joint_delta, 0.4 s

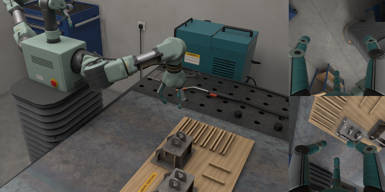R joints 66 141 -58 94 -108 121 -79, 21 -663 265, 12 -2 -99, -99 1 -12, 60, tips 0 -38 146, 33 19 146, -33 19 147. L joints 136 56 -97 113 -106 138 -82, 347 289 330, 0 0 -100, 0 -100 0, 142, tips 0 82 147, 71 -41 147, -71 -41 147. Torso joints 327. Base. Camera -881 -1075 911, 72 44 -54, 53 -85 0

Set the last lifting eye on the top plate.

done
